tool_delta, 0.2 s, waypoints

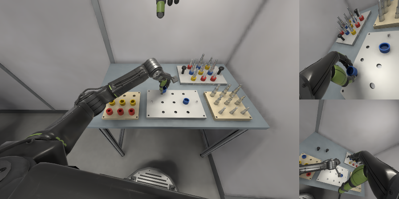R 32 56 325, 0 100 0, 18 0 98, 96, tips 15 -12 123, 21 106 124, 4 106 125, -13 107 122, -28 104 102. L 87 476 479, 0 100 0, -59 0 -81, 27, tips 15 -24 124, 24 -66 126, 6 -65 125, -10 -41 56, -22 -41 51. Base. Camera 551, 0 77 63, 100 0 0

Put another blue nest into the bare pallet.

R499500500t500500500 L535472500501500501485t501484496i499509497m500507497r500498499l500500500 B500500500
